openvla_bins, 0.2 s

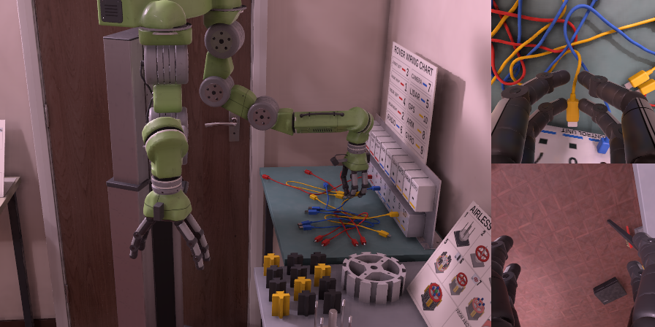R -159 190 1301, -1 93 37, 96 12 -27, 126, tips 18 -74 147, 18 74 147, -18 74 147, -18 -74 147. L 361 98 2087, 0 93 37, -30 -35 89, 7, tips 18 12 146, 18 -11 147, -18 -13 147, -18 14 147. Base. Camera 918, 1 -93 -37

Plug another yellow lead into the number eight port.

128 128 128 128 128 128 255 128 128 128 128 128 128 128 128 128 128 128 128 134 135 112 126 151 138 15 128 128 128 128 128 128 128 129 128 128 127 128 128 128 128
